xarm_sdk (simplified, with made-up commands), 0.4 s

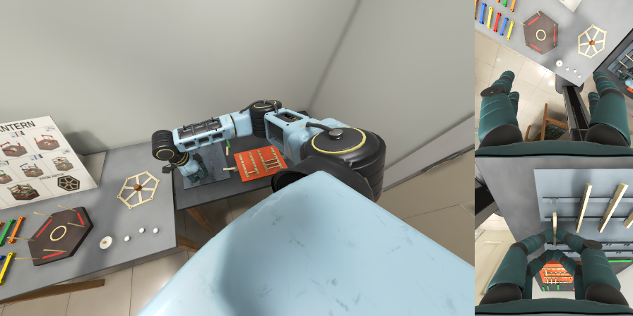R 412 -169 861, -16 -26 -95, 86 -51 0, 0, tips 19 -6 131, 19 9 132, -19 5 131, -19 -7 131. L 534 251 1180, 0 0 -100, 0 -100 0, 112, tips 19 66 131, 19 -66 131, -19 -66 131, -19 66 131. Base. Head -47 57. Camera 103 -50 1431, 38 -40 -84, -73 -69 0
right.set_servo_cartesian([412.2, -169.2, 861.0, 180.0, 17.8, 59.4])
right.set_gripper_position(0)
right.move_thumb(18.5, -6.5, 131.3)
right.move_index(18.6, 9.5, 131.6)
right.move_middle(-18.6, 4.8, 131.1)
right.move_ring(-18.6, -7.5, 130.9)
left.set_servo_cartesian([533.6, 250.5, 1179.5, 179.9, 0.1, 0.0])
left.set_gripper_position(850)
left.move_thumb(18.6, 66.1, 131.0)
left.move_index(18.6, -66.1, 131.0)
left.move_middle(-18.6, -66.1, 131.0)
left.move_ring(-18.6, 66.1, 131.0)
base.move(0.0, 0.0, 0.0)
head.move(-46.7, 56.5)

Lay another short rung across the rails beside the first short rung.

right.set_servo_cartesian([348.6, -267.9, 869.5, 183.5, 18.0, 60.3])
right.move_thumb(18.5, -1.3, 129.1)
right.move_index(18.6, 1.2, 128.6)
right.move_middle(-18.6, -2.1, 127.9)
right.move_ring(-18.6, -1.9, 128.4)
left.set_servo_cartesian([533.2, 249.4, 1180.0, 180.0, 0.1, 0.0])
base.move(0.0, -0.1, 0.0)
head.move(-46.6, 56.5)
